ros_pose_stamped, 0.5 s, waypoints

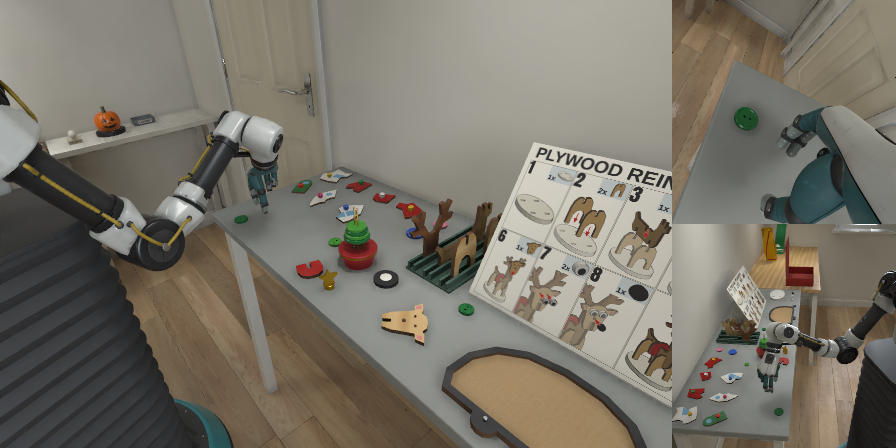R 515 -180 851, -3 -2 -100, 59 81 -3, 49, tips 14 15 124, 24 79 126, 7 78 125, -10 40 66, -21 39 59. Base. Camera -139 -858 1297, 72 49 -50, 53 -85 -8
pose: {position: {x: 0.5151, y: -0.1800, z: 0.8515}, orientation: {x: -0.310, y: -0.950, z: 0.014, w: 0.013}}
gripper: {position: 0.0492}
thumb: {thumb_x: 0.0144, thumb_y: 0.0145, thumb_z: 0.1242}
index: {index_x: 0.0235, index_y: 0.0789, index_z: 0.1258}
middle: {middle_x: 0.0065, middle_y: 0.0784, middle_z: 0.1251}
ring: {ring_x: -0.0099, ring_y: 0.0403, ring_z: 0.0658}
little: {little_x: -0.0211, little_y: 0.0392, little_z: 0.0595}
base: {forward: 0.0000, left: 0.0000, turn_left: 0.000}

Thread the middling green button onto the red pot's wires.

pose: {position: {x: 0.5143, y: -0.0904, z: 0.8173}, orientation: {x: -0.176, y: -0.984, z: 0.000, w: -0.002}}
gripper: {position: 0.0496}
thumb: {thumb_x: 0.0145, thumb_y: 0.0146, thumb_z: 0.1243}
middle: {middle_x: 0.0065, middle_y: 0.0783, middle_z: 0.1251}
ring: {ring_x: -0.0099, ring_y: 0.0404, ring_z: 0.0650}
little: {little_x: -0.0208, little_y: 0.0392, little_z: 0.0596}
base: {forward: -0.0001, left: 0.0001, turn_left: 0.000}
